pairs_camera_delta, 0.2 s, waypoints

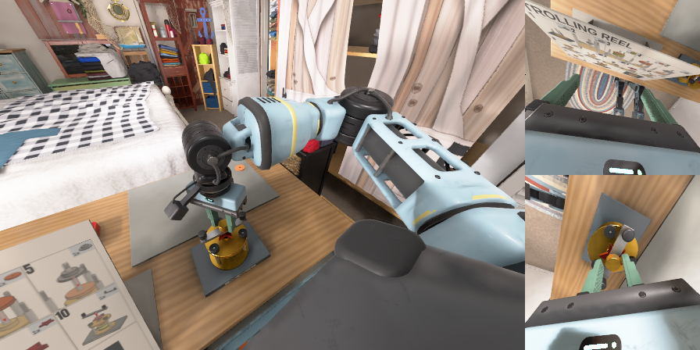R -93 116 418, -1 78 63, -94 -22 26, 34. L -420 128 95, 0 78 63, 79 -39 48, 110. Base. Head -38 39. Camera 497, 0 -78 -63

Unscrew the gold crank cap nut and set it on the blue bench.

R: position x=+0 y=+0 z=+0 rotation rx=+0.0 ry=+22.0 rz=+17.8 | L: position x=+0 y=+0 z=+0 | base forward=+0 left=+0 turn_left=+0.0
